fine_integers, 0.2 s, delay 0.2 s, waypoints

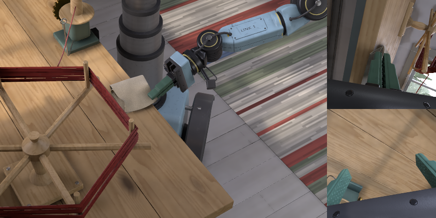R 398 -361 230, 0 0 -100, 0 -100 0, 110. L 377 126 20, 74 -58 -33, 28 -19 94, 2. Camera 1360 322 1067, -66 -11 -74, -21 98 4
39783,-36114,22983,-31414,0,6,11000,37654,12611,1973,17492,8781,5942,200

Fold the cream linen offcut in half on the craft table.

39755,-36117,22996,-31415,-1,0,11000,37663,12573,1982,17505,8788,5968,0
